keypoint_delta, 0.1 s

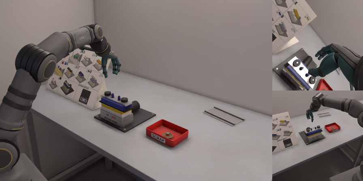R -110 386 1120, 0 100 0, 60 0 80, 42, tips 12 12 104, 18 67 105, 3 66 105. Base. Camera 1459, 0 38 92, 100 0 0

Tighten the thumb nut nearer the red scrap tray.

R533480471515501497482501505t500500500i500501500m500500500 B500500500
